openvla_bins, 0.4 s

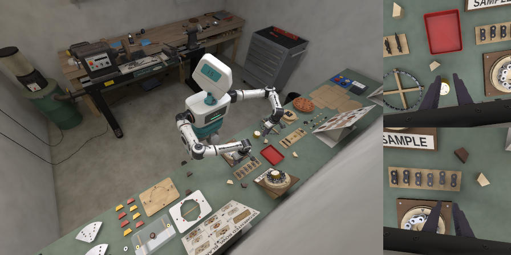R 342 266 1234, 0 61 79, -88 38 -28, 30. L 600 54 1328, 0 61 79, -84 43 -33, 32. Base. Camera 2095, -1 -61 -79

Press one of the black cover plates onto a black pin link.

141 170 113 127 120 117 60 128 128 128 128 128 128 64 128 128 128
